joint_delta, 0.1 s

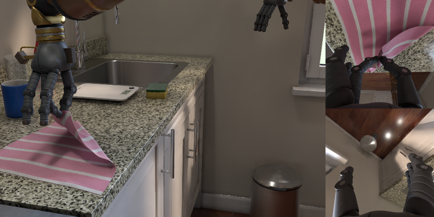R joints 53 0 61 0 -114 -90, 699 -237 1114, 0 0 -100, 0 100 0, 126, tips 0 -75 145, 23 74 147, 0 74 147, -23 74 147. L joints -6 74 63 76 -84 99, 350 752 1013, -11 -1 -99, 57 -82 -5, 0, tips 0 9 145, 23 -78 145, 0 -8 147, -23 -78 145. Torso joints 915. Camera -432 949 1263, 82 -48 -30, -50 -86 0

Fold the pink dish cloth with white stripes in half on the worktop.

R501500497500501500500 L603458403429488487500t500486493i500500500m500521489r500500500
